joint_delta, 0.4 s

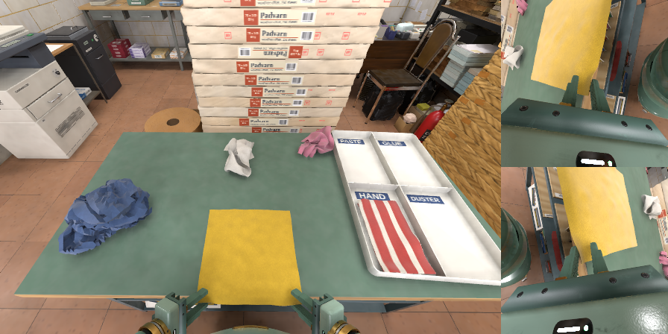R joints -15 50 -58 122 -32 -35 8, 217 -119 835, 61 50 -61, 71 -1 70, 23. L joints 17 55 -96 122 -36 -52 37, 218 125 835, 60 -50 -62, -71 1 -70, 23. Torso joints 422. Base. Head 0 48. Camera 119 0 1457, 67 0 -74, 0 -100 0

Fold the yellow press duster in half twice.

R500504499509507494497501 L501505501508504499496501 B500500500 E500500
